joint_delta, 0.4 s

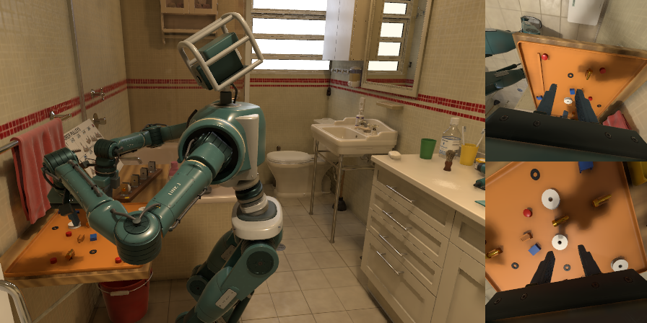R joints 75 9 -82 91 -112 94 81, 450 32 84, 14 0 -99, -3 -100 0, 45. L joints 42 64 -32 115 93 -95 -44, 399 264 147, 2 -36 -93, 100 7 0, 36. Torso joints 356. Base. Camera -60 1086 590, 3 -95 -30, -100 -3 2

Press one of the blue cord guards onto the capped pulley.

R508446461498439437405500 B500500500
